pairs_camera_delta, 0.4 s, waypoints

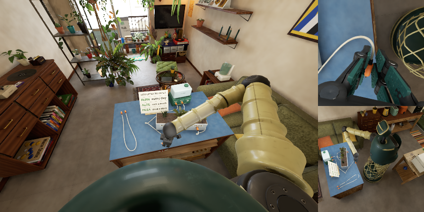R 54 278 782, -4 61 79, -20 77 -61, 13. Base. Head -11 48. Camera 850, 0 -67 -74

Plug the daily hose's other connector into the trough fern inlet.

position x=+34 y=-11 z=+13 rotation rx=+0.2 ry=+15.5 rz=+19.7 grip=-13 | base forward=+0 left=+0 turn_left=+0.0 | head pan=-0.1 tilt=+0.0
